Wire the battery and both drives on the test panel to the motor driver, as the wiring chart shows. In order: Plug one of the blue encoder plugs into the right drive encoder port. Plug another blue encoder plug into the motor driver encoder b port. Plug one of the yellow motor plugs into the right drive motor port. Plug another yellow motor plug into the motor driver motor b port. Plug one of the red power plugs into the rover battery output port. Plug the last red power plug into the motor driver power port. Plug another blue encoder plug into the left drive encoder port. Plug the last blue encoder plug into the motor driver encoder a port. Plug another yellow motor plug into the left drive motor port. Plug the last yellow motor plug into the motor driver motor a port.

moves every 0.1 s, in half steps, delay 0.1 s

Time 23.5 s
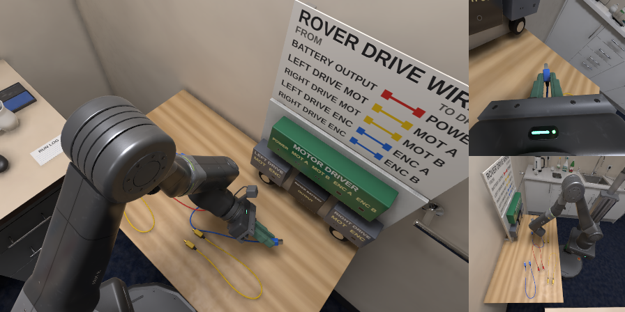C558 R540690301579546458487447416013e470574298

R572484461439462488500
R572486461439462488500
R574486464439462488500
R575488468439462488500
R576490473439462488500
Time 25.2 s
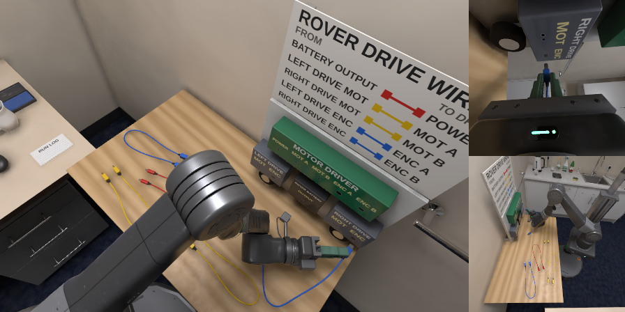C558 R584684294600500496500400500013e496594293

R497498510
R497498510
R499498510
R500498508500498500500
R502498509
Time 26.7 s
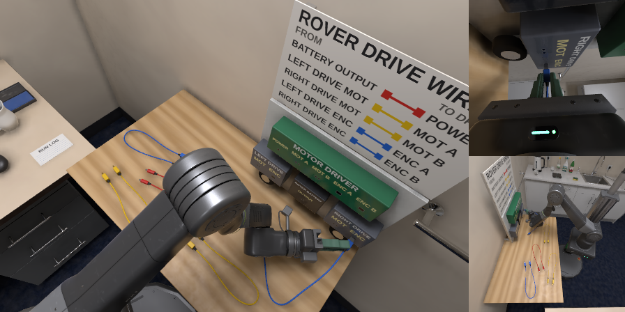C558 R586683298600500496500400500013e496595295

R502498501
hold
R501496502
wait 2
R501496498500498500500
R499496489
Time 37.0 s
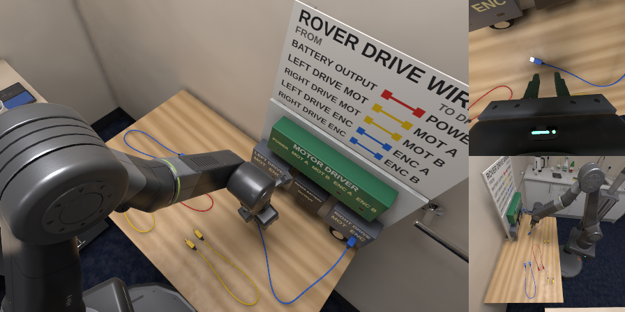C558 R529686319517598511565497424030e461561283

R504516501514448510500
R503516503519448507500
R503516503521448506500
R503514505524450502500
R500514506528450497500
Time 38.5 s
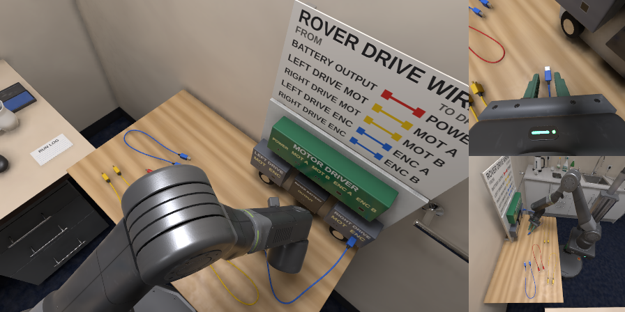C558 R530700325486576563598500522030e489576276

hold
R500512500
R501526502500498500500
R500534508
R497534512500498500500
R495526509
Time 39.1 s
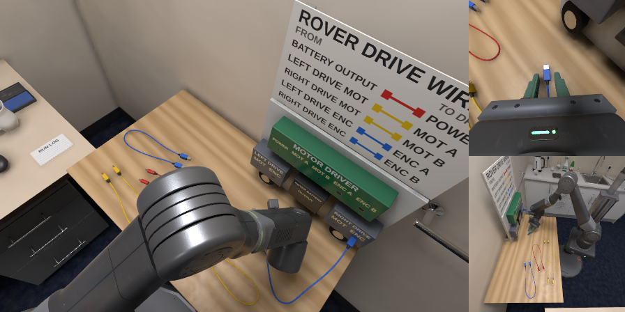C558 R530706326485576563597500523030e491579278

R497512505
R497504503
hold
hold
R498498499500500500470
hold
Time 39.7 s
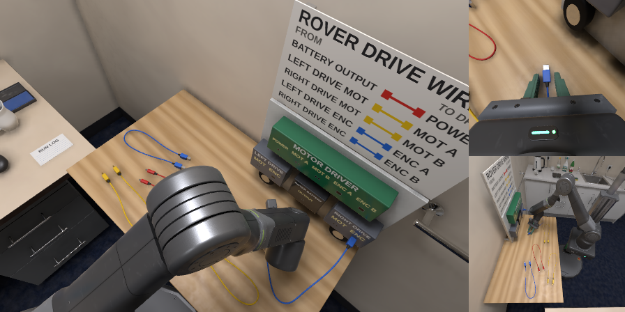C558 R530709327485576563597500523030e493582279

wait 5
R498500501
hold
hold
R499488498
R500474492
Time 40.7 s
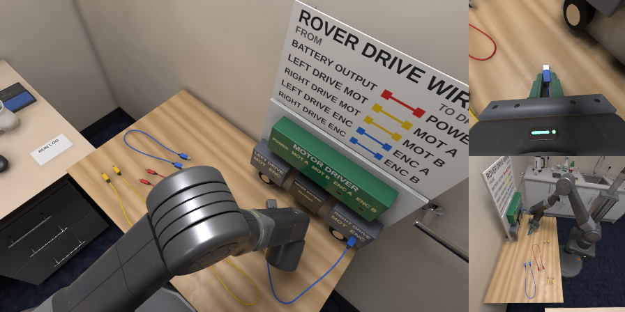C558 R530709327485576563597500523015e493582279

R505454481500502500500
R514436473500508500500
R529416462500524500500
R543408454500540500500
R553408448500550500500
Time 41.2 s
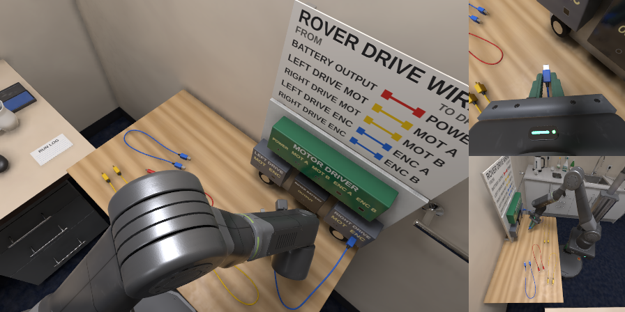C558 R536690318496576564600500506015e483569270

R562410446500552500500
R564414445501552498500
R567416443501552498500
R566414445500552500500
R568414448500552500500
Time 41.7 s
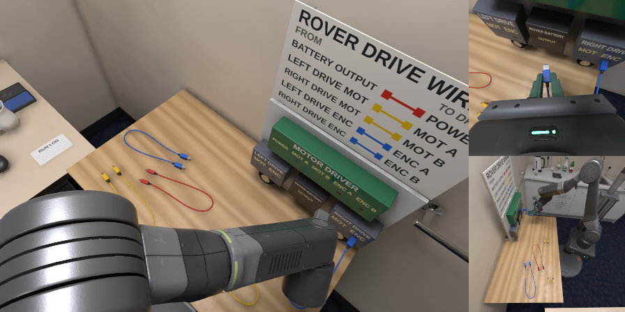C558 R553669305524576560593500463015e472560261

R571422459499548498500
R573432476499540498500
R564454502500526500500
R550476522500512500500
R533492525
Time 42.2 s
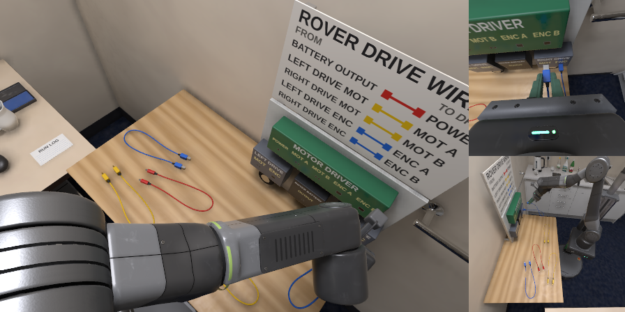C558 R572652299543576548574501433015e468557260

R518496519
R506498510
hold
R498498501
hold
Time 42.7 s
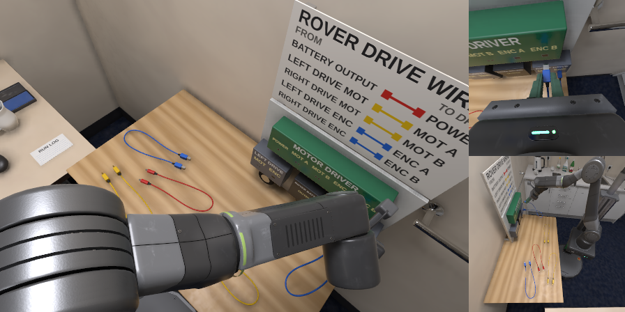C558 R575651302544576548574500433015e470558261

hold
hold
hold
hold
hold
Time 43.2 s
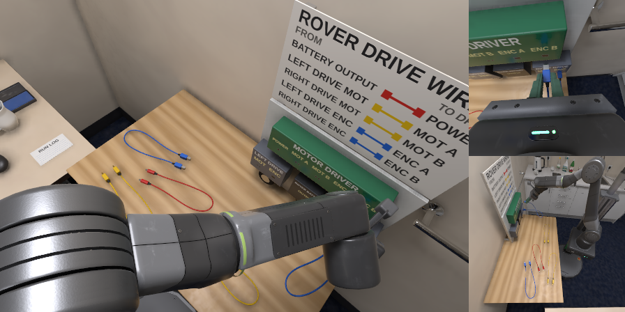C558 R575651302543576548574500433015e470559262

hold
hold
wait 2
R499496502
R501494504
R502492507
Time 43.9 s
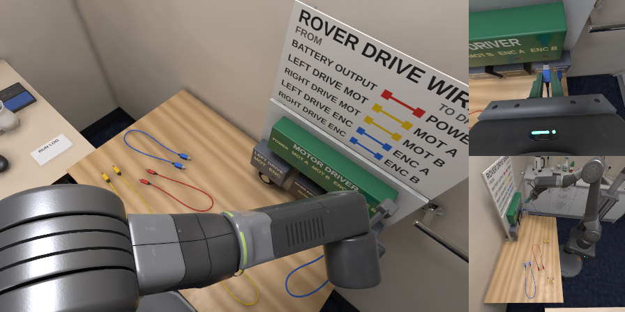C558 R576651302543576548574500433015e470559262

R502492507
R502494507
R504494507
R504496507
R504498507
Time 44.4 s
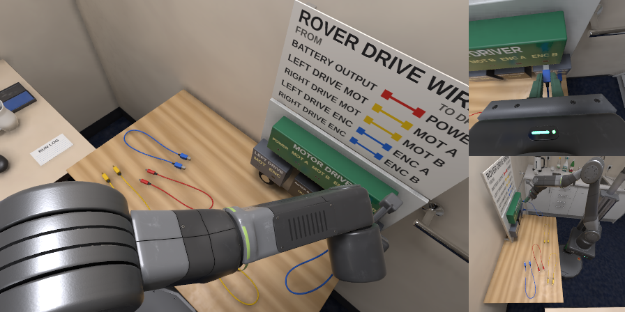C558 R577649304543576548574500433015e470559262

R504498507
R506498510
R506498510
R506500510
R506500510
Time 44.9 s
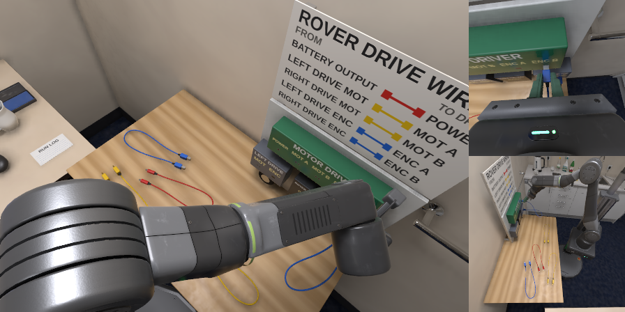C558 R579650306543576548574500433015e472560263

R508500510
R507500512
R509500513
R510500515
R514502518
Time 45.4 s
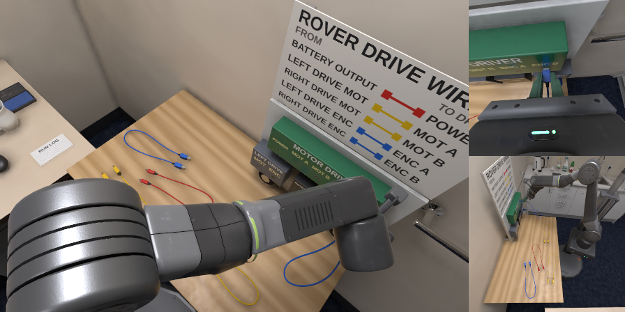C558 R580650307543577548574500433015e473561264

R512502516
R498500501501500498500
hold
hold
hold
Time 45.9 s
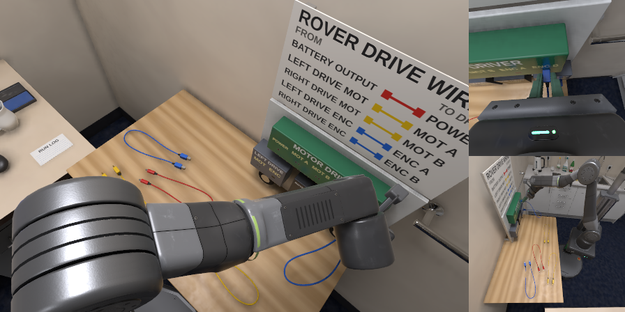C558 R581650308543577548574500433015e473561265

hold
hold
R498500501502500499500
R496500499
R494500498
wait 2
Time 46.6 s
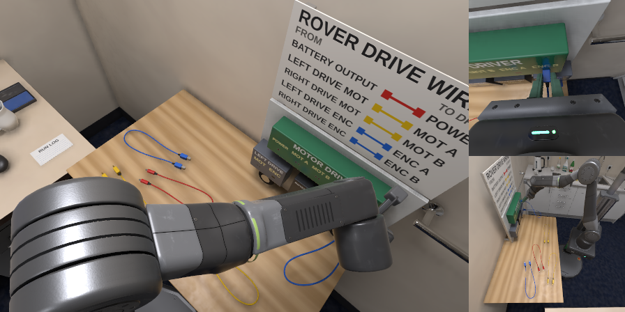C558 R581650308544576549574500433015e473561264

hold
R496498499500500500500
hold
hold
hold
R498498499
hold
hold
hold
R498498499500500500517
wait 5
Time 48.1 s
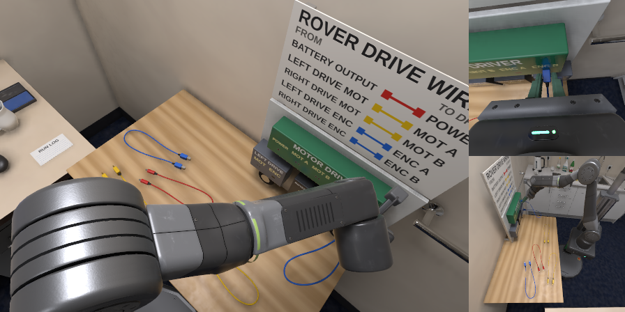C558 R581650307544576549574501433029e473561264

R494498500
R489490495
R481482485498500499500
R469472469
R454468455
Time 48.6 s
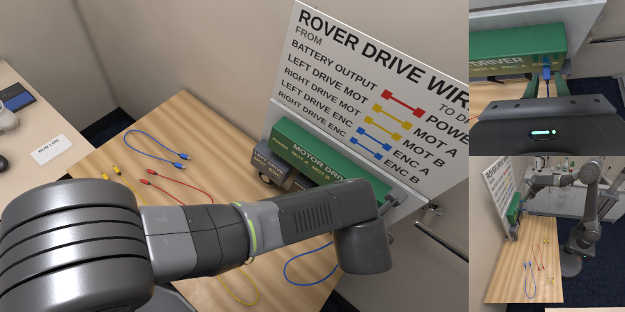C558 R579648306544576548574500433032e471560263

R436472435
R424482422
R413496417498500501500
R406510425495494503494
R396528449489478501500
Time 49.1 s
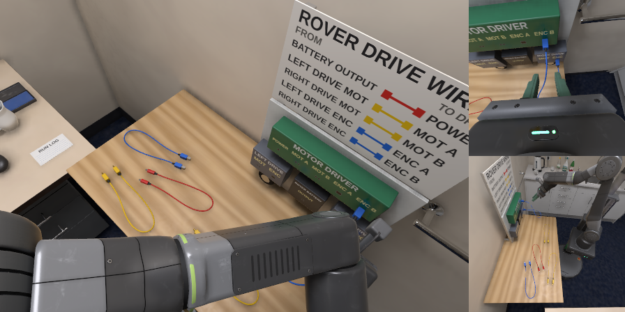C558 R562643288544576548574500433032e455551253

R390546479484464500500
R391562512483452502500
R395570536485442502500
R400574550487438501500
R401572554491438502500
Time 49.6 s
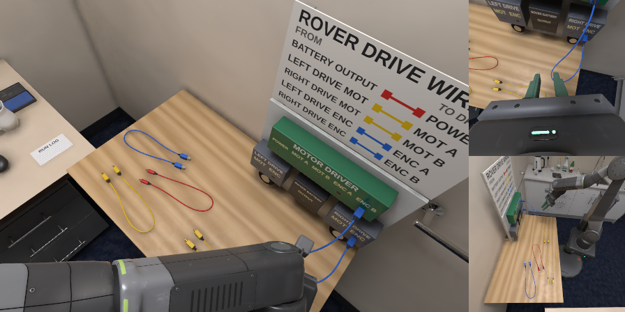C558 R534656284526582551593493463026e446548251

R401572554493436502500
R403572553495434503500
R403572553499434504500
R406572551503436503500
R411576547505438505500
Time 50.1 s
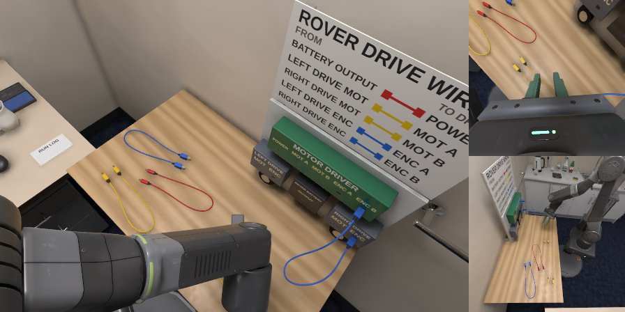C558 R505678300490585552596494529026e458553261

R420576543506444508500
R439572535503458511500
R458564526499474510500
R477548517498488506500
R487530509
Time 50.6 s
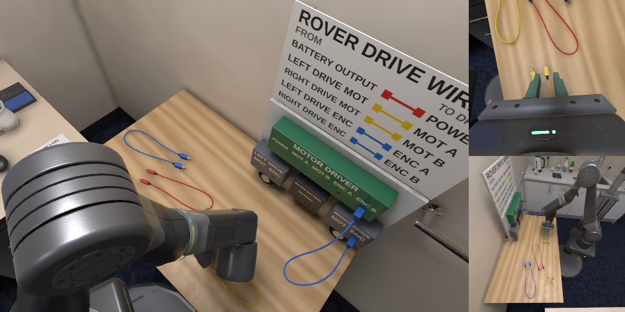C558 R489696309465582545578499562026e471562274

R493512502
R498504501
hold
hold
hold
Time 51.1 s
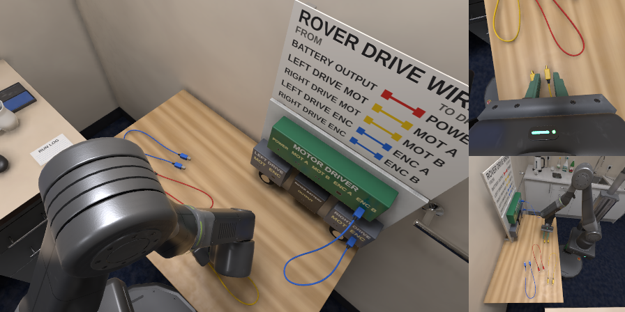C558 R488700310464582544577500563026e474565277

R498512501500492500500
R497524505500486500500
R495534509500488500500
R491534510500494500500
R492524506
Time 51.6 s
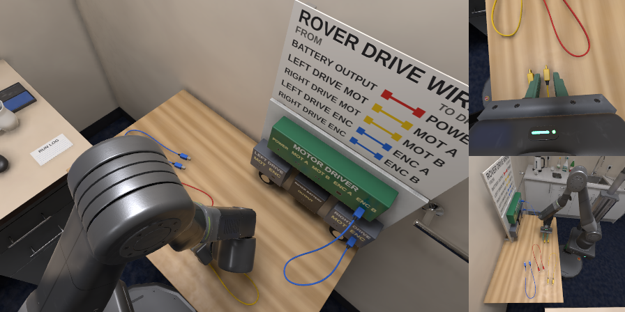C558 R487706312460582541572500569026e477569280

R495512503
hold
hold
R498500499500500500474
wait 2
R498500499
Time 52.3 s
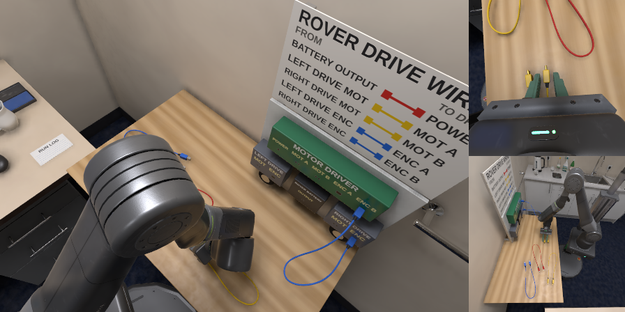C558 R487708312460582541572500569026e480571282

hold
hold
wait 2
R501488496
R506474493501500498500
R522454487501506490500
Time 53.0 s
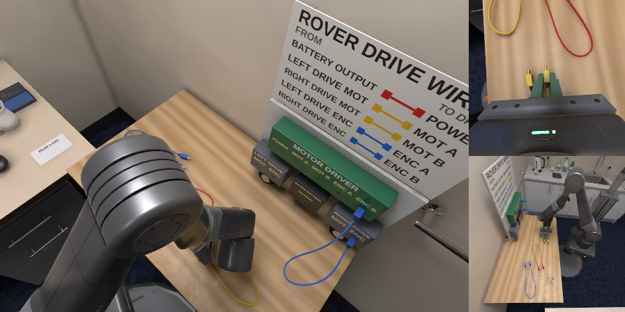C558 R487707312460582541572500569012e479571282

R540442482502516478500
R561446479500530463500
R577462481497542449500
R591474483495548443500
R600480481493548442500
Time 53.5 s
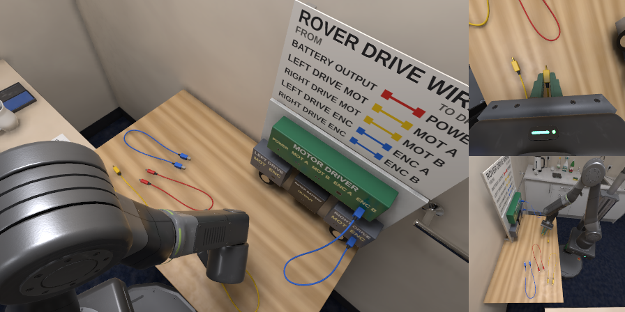C558 R505694307505589546584471546012e463557270

R605486480489540439500
R603488480488534437500
R603488480486530436500
R601486477486530436500
R601484479490536437500
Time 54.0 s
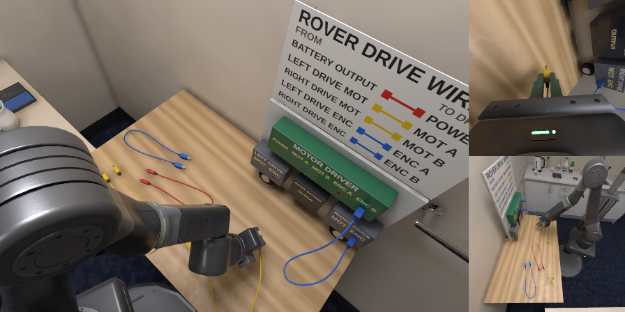C558 R531691302559575529570434527012e463558274

R601482479496540437500
R598482481501540436500
R595480484503540435500
R591480493507538434500
R584482502509532436500
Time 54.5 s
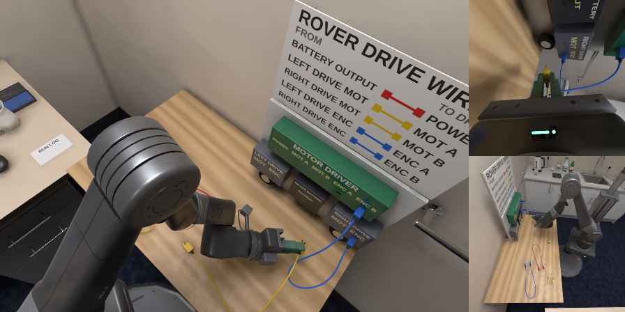C558 R558686297596529499529405508012e478575291

R570486517509520453500
R555492527507510473500
R535496526503504488500
R520500520
R507500512
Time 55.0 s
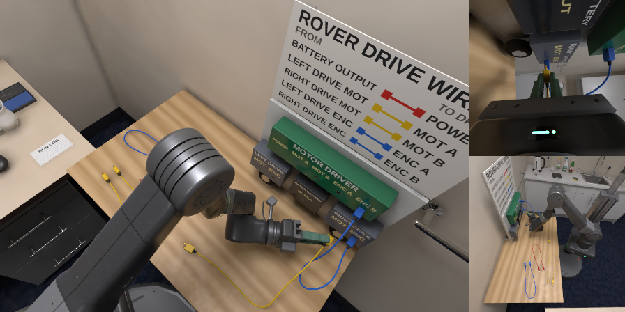C558 R574683302599500487500400500012e489593301

hold
hold
hold
R499498502
R498498506
R500498508
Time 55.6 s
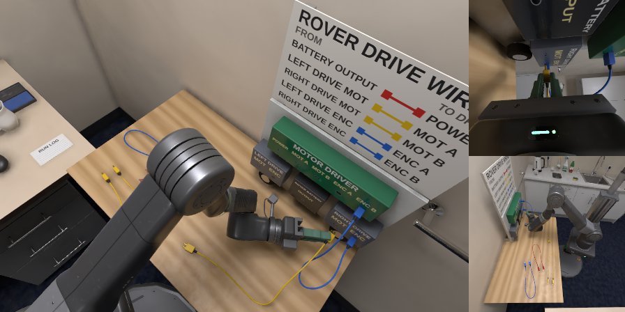C558 R575683304599500487500400500012e489593302

R499498510
R499498510501498498500
R501498511
R502498509
R502498507
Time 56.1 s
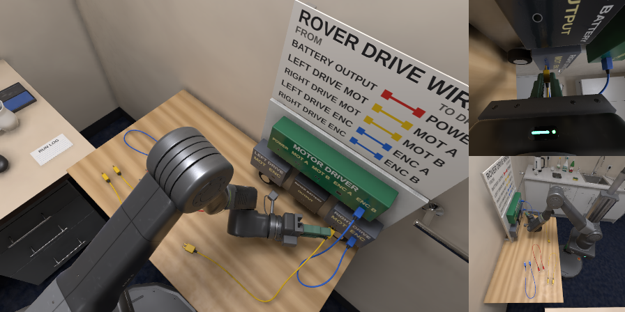C558 R575683307599500488500400500012e489594303

R503498505
R504500507
R506500508
R506498508
R506496508
